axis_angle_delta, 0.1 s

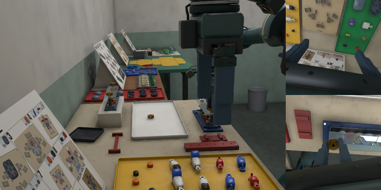R 284 -282 84, 0 0 -100, 32 -95 0, 23. L 425 376 305, 0 0 -100, 0 100 0, 110. Base. Camera 514 790 429, 2 -97 -26, -100 -1 -4

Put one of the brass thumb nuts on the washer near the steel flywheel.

right position: 0.0 0.0 -0.1; rotation: 0.00 0.00 -1.00 23.5; gripper: 0.0
left position: 0.0 0.0 0.0
base: 0.0 0.0 0.0
